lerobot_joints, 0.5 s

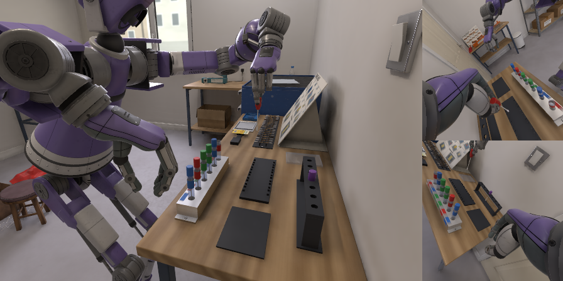R joints 97 102 -61 138 -88 54 -171, 377 -286 984, 0 0 -100, 87 50 0, 19, tips 15 30 125, 21 64 125, 4 64 125, -12 64 122. L joints 117 40 -66 92 112 -83 -38, 503 82 1057, 1 0 -100, 4 100 0, 4, tips 15 -33 124, 16 -58 125, 7 -44 64, -10 -42 57. Torso joints 380. Base. Camera 588 -564 1190, -31 88 -37, 95 32 -2
{"right_j1.pos": 97.3, "right_j2.pos": 101.5, "right_j3.pos": -61.2, "right_j4.pos": 137.7, "right_j5.pos": -87.8, "right_j6.pos": 54.1, "right_j7.pos": -170.8, "right_grip.pos": 20, "right_thumb_x.pos": 15.4, "right_thumb_y.pos": 29.7, "right_thumb_z.pos": 124.5, "right_index_x.pos": 21.0, "right_index_y.pos": 63.8, "right_index_z.pos": 125.5, "right_middle_x.pos": 4.0, "right_middle_y.pos": 63.7, "right_middle_z.pos": 125.0, "right_ring_x.pos": -12.4, "right_ring_y.pos": 64.5, "right_ring_z.pos": 121.8, "left_j1.pos": 117.4, "left_j2.pos": 40.4, "left_j3.pos": -65.7, "left_j4.pos": 92.2, "left_j5.pos": 111.9, "left_j6.pos": -83.3, "left_j7.pos": -38.3, "left_grip.pos": 4, "left_thumb_x.pos": 15.3, "left_thumb_y.pos": -32.5, "left_thumb_z.pos": 123.7, "left_index_x.pos": 15.8, "left_index_y.pos": -58.5, "left_index_z.pos": 125.2, "left_middle_x.pos": 6.7, "left_middle_y.pos": -44.0, "left_middle_z.pos": 63.8, "left_ring_x.pos": -10.1, "left_ring_y.pos": -41.6, "left_ring_z.pos": 56.7, "t1.pos": 380.0, "forward.pos": 0.0, "left.pos": 0.0, "turn_left.pos": 0.0}

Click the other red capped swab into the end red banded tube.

{"right_j1.pos": 97.4, "right_j2.pos": 101.4, "right_j3.pos": -61.2, "right_j4.pos": 137.6, "right_j5.pos": -87.9, "right_j6.pos": 54.3, "right_j7.pos": -170.7, "right_grip.pos": 20, "right_thumb_x.pos": 15.5, "right_thumb_y.pos": 29.3, "right_thumb_z.pos": 124.6, "right_index_x.pos": 21.0, "right_index_y.pos": 63.7, "right_index_z.pos": 125.2, "right_middle_x.pos": 4.1, "right_middle_y.pos": 63.9, "right_middle_z.pos": 125.0, "right_ring_x.pos": -12.5, "right_ring_y.pos": 64.4, "right_ring_z.pos": 121.8, "left_j1.pos": 111.2, "left_j2.pos": 52.8, "left_j3.pos": -63.0, "left_j4.pos": 114.8, "left_j5.pos": 119.8, "left_j6.pos": -83.4, "left_j7.pos": -43.2, "left_grip.pos": 0, "left_thumb_x.pos": 17.0, "left_thumb_y.pos": -47.9, "left_thumb_z.pos": 118.6, "left_index_x.pos": 18.4, "left_index_y.pos": -42.3, "left_index_z.pos": 119.1, "left_middle_x.pos": 6.7, "left_middle_y.pos": -45.0, "left_middle_z.pos": 63.1, "left_ring_x.pos": -10.1, "left_ring_y.pos": -42.6, "left_ring_z.pos": 55.8, "t1.pos": 379.8, "forward.pos": 0.0, "left.pos": 0.0, "turn_left.pos": 0.0}
